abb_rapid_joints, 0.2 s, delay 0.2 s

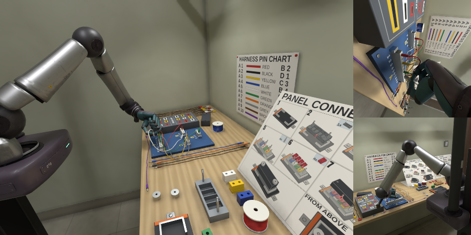R joints -36 58 22 93 -81 86 83, 463 214 72, 0 -83 -56, 100 0 0, 0, tips 18 37 106, 19 54 108, 6 45 63, -10 43 56, -22 42 51. Torso joints 664. Base. Camera 482 -495 405, 13 93 -35, 98 -18 -12
MoveAbsJ [-36.3,57.8,22.1,92.8,-80.9,85.8,82.8], vmax, fine, tool0;
g_MoveTo 0.0;
Set_thumb [17.9,37.3,106.1];
Set_index [18.9,53.6,108.1];
Set_middle [6.4,44.9,63.2];
Set_ring [-9.7,42.8,56.0];
Set_little [-21.9,41.8,50.7];
Set_torso [663.5];
Set_base [0.0,0.0,0.0];

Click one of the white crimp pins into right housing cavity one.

MoveAbsJ [-36.8,53.2,21.2,92.2,-78.9,89.1,85.9], vmax, fine, tool0;
Set_thumb [18.0,44.6,102.3];
Set_index [20.4,46.2,103.3];
Set_middle [6.3,44.8,63.8];
Set_ring [-9.8,43.0,55.8];
Set_little [-21.4,41.4,51.3];
